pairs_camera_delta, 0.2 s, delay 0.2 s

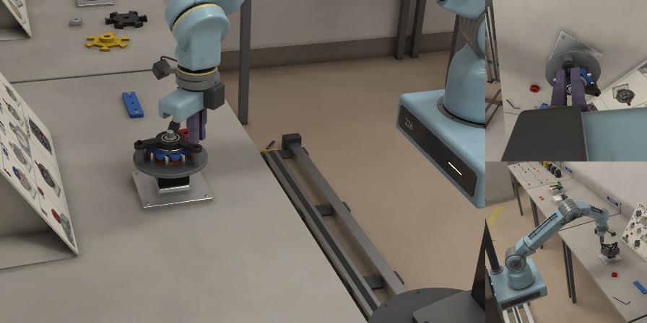R -73 -47 1328, -2 87 49, -55 40 -73, 7. Base. Camera 743, 2 -87 -49

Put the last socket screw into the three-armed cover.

position x=+1 y=+1 z=+2 grip=-2 | base forward=+0 left=+0 turn_left=+0.0
